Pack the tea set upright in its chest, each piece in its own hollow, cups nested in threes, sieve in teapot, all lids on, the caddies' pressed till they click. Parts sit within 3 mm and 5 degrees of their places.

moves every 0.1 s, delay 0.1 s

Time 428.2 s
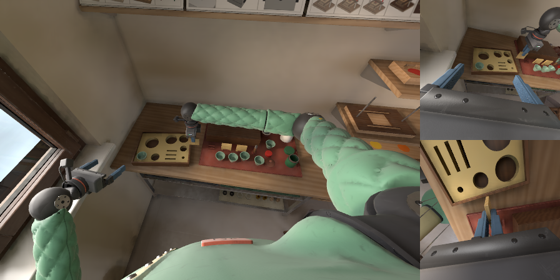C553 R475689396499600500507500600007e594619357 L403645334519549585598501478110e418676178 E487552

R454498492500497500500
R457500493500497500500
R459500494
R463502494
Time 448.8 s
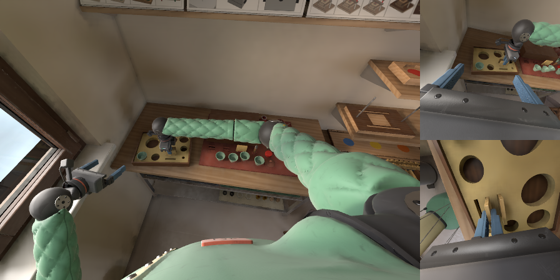C553 R444702384500600499501501600007e565629357 L403646334519549585598501478110e419676178 E487552

R501502500
R502501499
R501500499
R501501499
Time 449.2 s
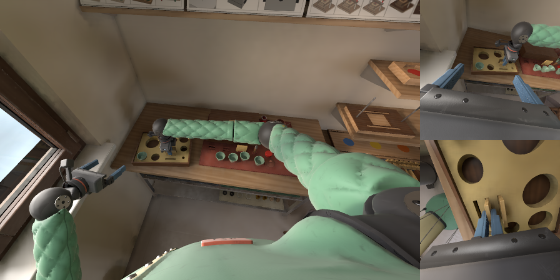C553 R444703384500600499501501600007e565629356 L403646334519549585598501478110e419676178 E487552

R501501500
R501500500
R501498499
hold
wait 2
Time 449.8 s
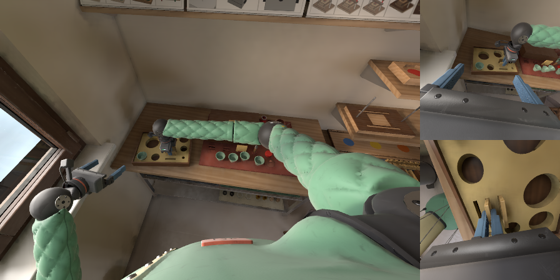C553 R444704384500600499501501600007e565629356 L403646334519549585598501478110e419676178 E487552

hold
hold
R501499500
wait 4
R501498499500500500508
hold
hold
hold
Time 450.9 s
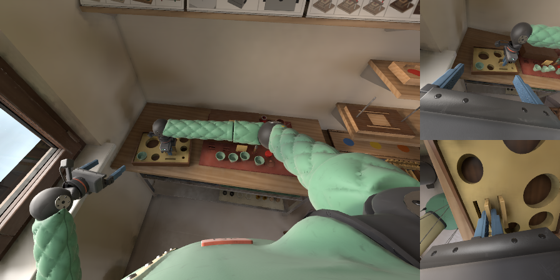C553 R444703384500600499501501600015e565629356 L403646334519549585598501478110e419676178 E487552

hold
hold
R501495500
R501491500
R501482499
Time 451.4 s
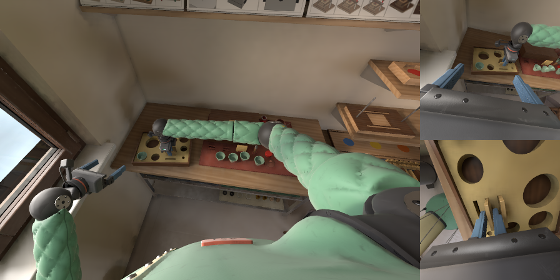C553 R444702384500600499501501600015e565629357 L403646334519549585598501478110e419676178 E487552

R503475499
R508466500
R517464501
R532470502
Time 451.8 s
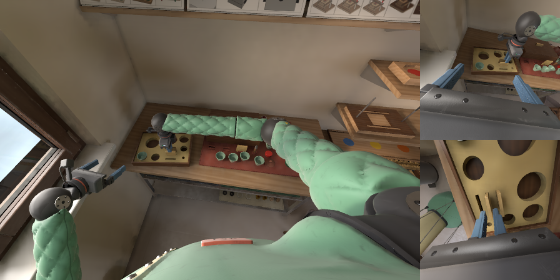C553 R446692384500600499501501600015e567626358 L403646334519549585598501478110e419676178 E487552

R546483503500501500505
R554493505500502500500e547492497
R556497506500502500500
R556499505500502500500
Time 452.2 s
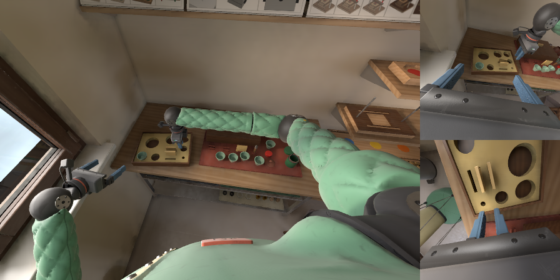C553 R464686386500600500503500600020e583622358 L403646334519549585598501478110e418676178 E487552

R555499503500502500500
R553499503500502499500
R554500504500502499500
R553500504500502500500e543488487
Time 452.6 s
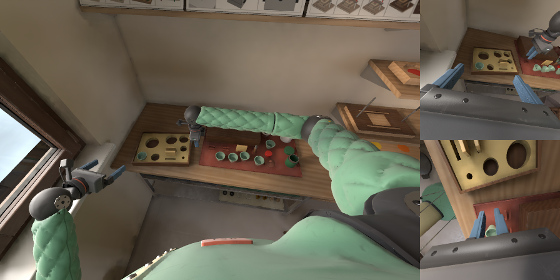C553 R488686388500600500506500600020e608618352 L403646334519549585598501478110e418676178 E487552

R555500505500502500500
R556498504500502500500
R554499503
R553498504500502500500
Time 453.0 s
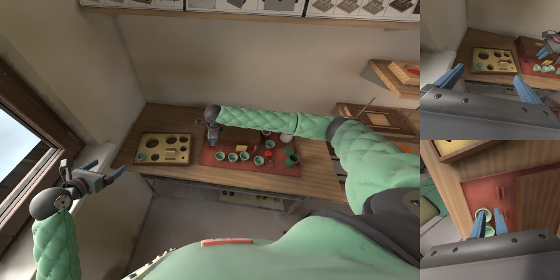C553 R510686390499600500508500600020e626612345 L403646334519549585598501478110e418676178 E487552

R554499504
R552499504500502500500e535482483
R552500504500502500500
R548501504
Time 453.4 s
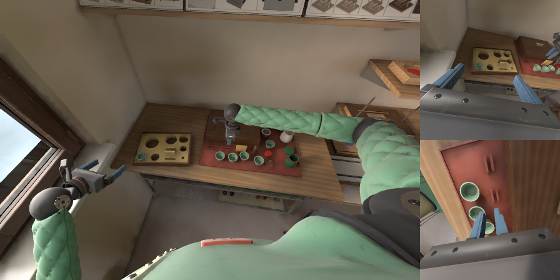C553 R533686392499600500511500599020e642605337 L403645334519549585598501478110e417676179 E487552

R543503503500501499500
R532508502
R521513502
R510514501500500500500
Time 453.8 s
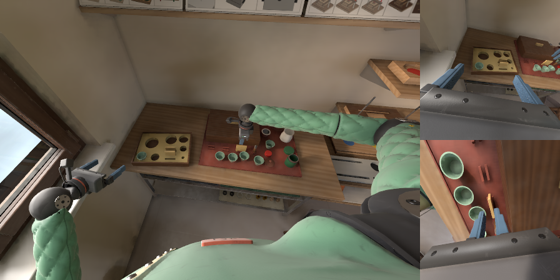C553 R547690394500600500512500599020e650602331 L402645334519549585598501478110e417676179 E487552

R503510499
R500504498
hold
R500498499
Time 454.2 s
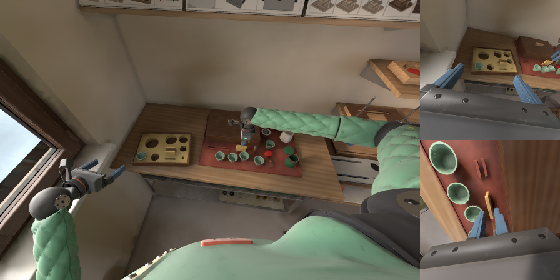C553 R548693393500600500512500599020e650602330 L402645334519549585598501478110e417676179 E487552

hold
hold
hold
R498498499
R497498499
